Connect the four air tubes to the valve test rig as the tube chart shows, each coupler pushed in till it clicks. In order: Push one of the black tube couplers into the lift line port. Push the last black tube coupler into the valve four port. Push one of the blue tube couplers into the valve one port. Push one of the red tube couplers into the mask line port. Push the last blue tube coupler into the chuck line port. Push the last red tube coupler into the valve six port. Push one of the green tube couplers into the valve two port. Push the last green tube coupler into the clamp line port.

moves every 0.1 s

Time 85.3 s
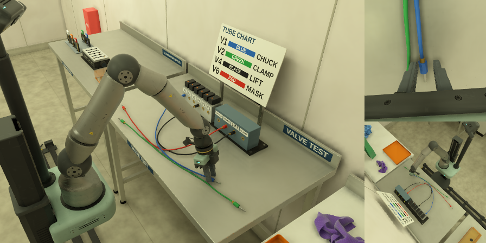C535 R525724471519597487554501584026e453602462

hold
hold
R500500500500500500474
hold
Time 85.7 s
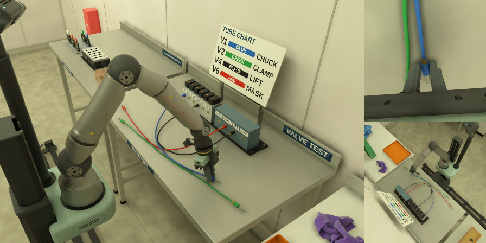C535 R525725471519597487554501584014e453603462

hold
hold
R499498501
R498487505500498500500
R497475511500495500500
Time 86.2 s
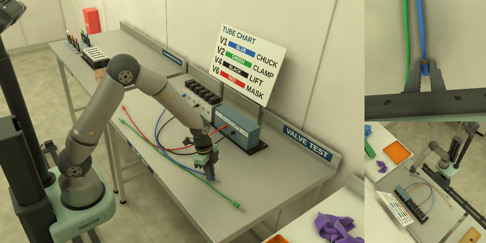C535 R525722472519597487553501585014e452601462

R496471521500489500500
R494473530500484500500
R493478536500482500500
R493483538500482500500
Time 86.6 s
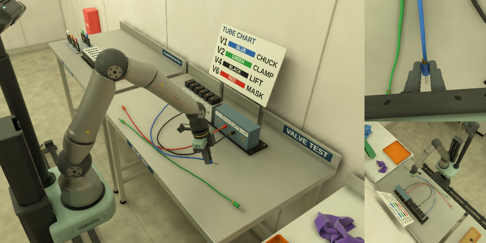C535 R522711484522597491534501594014e444597461

R494487541500481500500
R494490542500481500500
R495493542500481500500
R496495543500481500500
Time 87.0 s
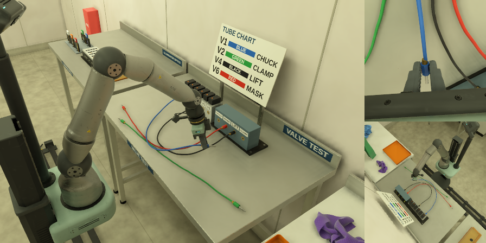C535 R520706502524597498505501600014e443597464

R496497543500482501500
R497498543500482500500e512507506
R499500543501481500500e514509506
R501502543501481500500e516511510
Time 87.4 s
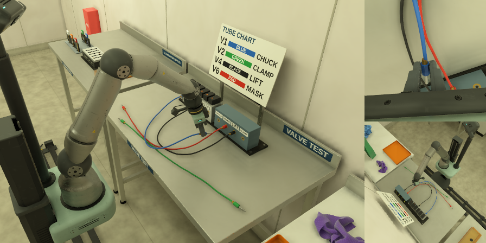C535 R518705521523597504476501597014e447600467

R504505543500482500500
R507507541500482500500
R512510538501483500500
R516511532501486500500
